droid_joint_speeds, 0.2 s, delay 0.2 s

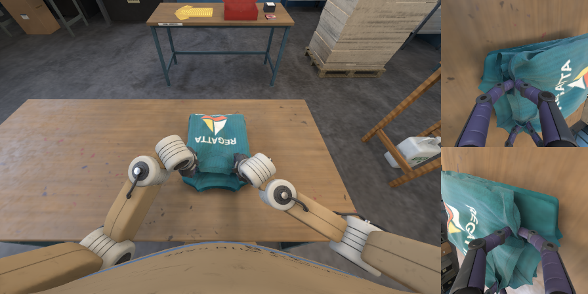R joints 19 10 -58 105 20 -83 -153, 403 -64 81, 52 12 -85, -83 -20 -53, 9, tips 0 -13 146, 0 13 147. L joints 12 -4 -26 108 -31 -100 -132, 392 97 104, 37 -5 -93, 92 -13 38, 0, tips 0 7 147, 0 -8 148. Torso joints 586. Base. Head 0 54. Camera 89 0 645, 59 0 -81, 0 -100 0

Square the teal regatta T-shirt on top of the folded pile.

[0.00, 0.00, 0.00, 0.00, 0.00, 0.00, 0.00, 1.00, 0.000, 0.131, -0.079, 0.000, -0.182, -0.124, 0.00, 0.00, 0.00, 0.00, 0.00, 0.00, 0.00, 1.00, 0.000, 0.000, 0.000, 0.000, 0.000, 0.000, 0.000, 0.000, 0.000, 0.00, 0.00, 0.00]
